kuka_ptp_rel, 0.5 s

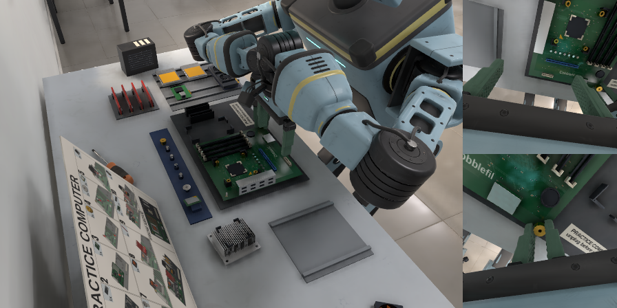R joints 101 24 -79 135 -101 104 58, 309 -67 45, 0 0 -100, 76 -65 0, 16. L joints 126 38 -77 126 103 -101 90, 383 134 172, 0 0 -100, 1 -100 0, 102. Torso joints 353. Base. Camera 739 734 732, -29 -69 -66, -92 40 -2

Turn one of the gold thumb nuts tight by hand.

R: PTP_REL {A1 -3.55, A2 -0.72, A3 3.05, A4 0.18, A5 -1.67, A6 3.54, A7 42.34}
R: GRIP(10.1)
